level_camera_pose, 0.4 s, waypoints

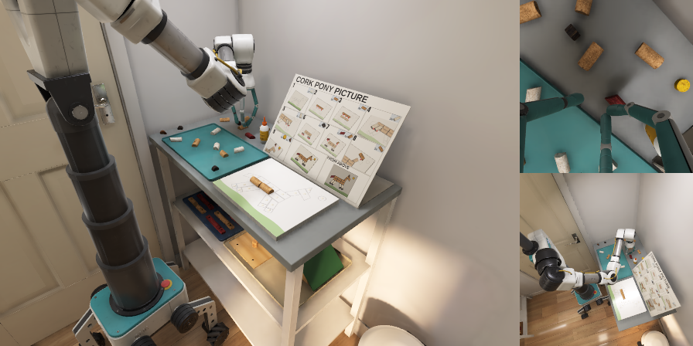R -60 475 1096, -1 100 -1, 78 0 -63, 24, tips 0 -42 200, 6 3 200, -6 3 199. Base. Camera 532, 0 55 84, 100 0 0
R485619524499600499578500437024t500500500i500500500m500500500 B500500500

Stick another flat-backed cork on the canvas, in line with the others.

R483625540500600500568500427023i500500499
